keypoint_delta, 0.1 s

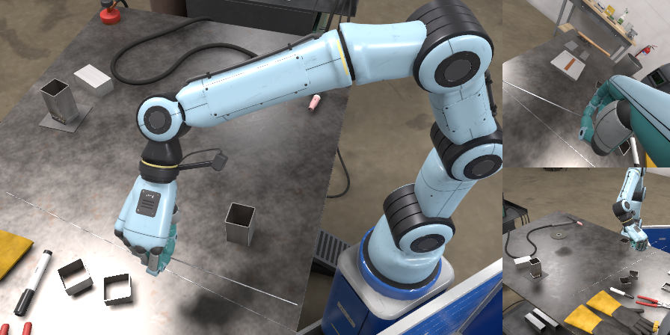R -153 759 429, 0 100 0, -28 0 -96, 0, tips 21 49 128, 22 63 129, 8 53 77, -12 50 68, -26 49 62. Camera 1723, 0 76 65, 100 0 0

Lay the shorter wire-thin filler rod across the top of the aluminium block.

R478484563507500499502500501t501503498i500497498m500500500r500500500l501500500
